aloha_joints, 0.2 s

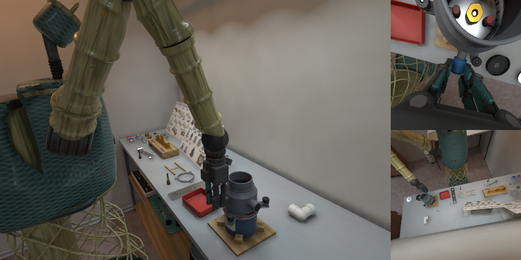R joints 157 32 -15 133 -57 -28 21, 478 -432 180, -4 -1 -100, 10 -100 1, 24. Torso joints 660. Base. Camera 176 -1021 667, 36 88 -32, 91 -40 -7
[2.741, 0.557, -0.266, 2.324, -1.003, -0.481, 0.367, 0.22, 0.660, 0.000, 0.000, 0.000]

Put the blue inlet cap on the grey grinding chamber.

[2.733, 0.560, -0.247, 2.304, -0.990, -0.489, 0.361, 0.13, 0.660, 0.000, 0.000, 0.000]
